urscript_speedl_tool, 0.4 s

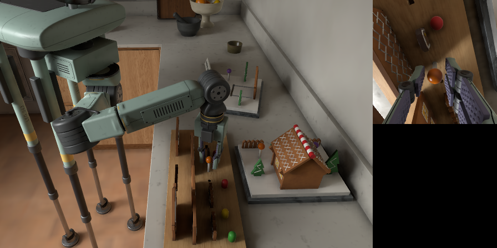R 70 612 667, 0 100 0, 94 0 -34, 31. Base. Camera 682, 0 59 81, 100 0 0

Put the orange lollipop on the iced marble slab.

speedl(in_tool([0.000, 0.000, 0.001, 0.00, 0.00, 0.00]), a=5)
rq_move(219)
set_base([0.000, 0.000, 0.000])
